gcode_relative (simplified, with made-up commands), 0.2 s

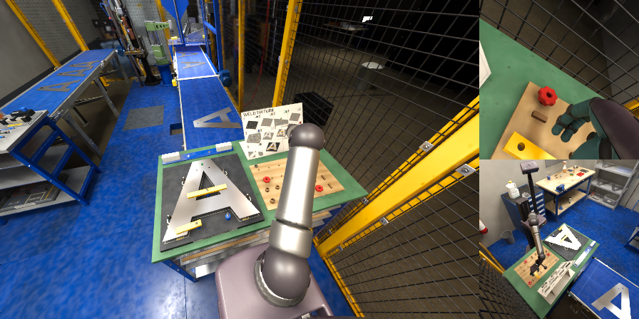R 568 -444 68, 0 0 -100, -18 -98 0, 42, tips 15 18 124, 24 76 125, 6 76 125, -10 40 66, -21 40 59. Base. Camera 20 128 764, 66 -20 -72, -29 -96 0

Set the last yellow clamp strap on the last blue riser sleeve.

G91 G1 X0.0 Y-0.3 Z-11.9
